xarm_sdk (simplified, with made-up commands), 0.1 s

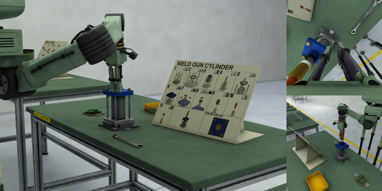R 620 -7 180, 9 9 -99, -84 -53 -12, 19. Base. Camera -196 -1355 408, 56 81 -17, 82 -57 0
arm.set_servo_cartesian([619.5, -7.4, 179.8, -172.8, 1.6, -57.4])
arm.set_gripper_position(131)
base.move(0.0, 0.0, 0.0)

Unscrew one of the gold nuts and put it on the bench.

arm.set_servo_cartesian([629.4, 16.6, 185.7, -173.0, 4.1, -76.5])
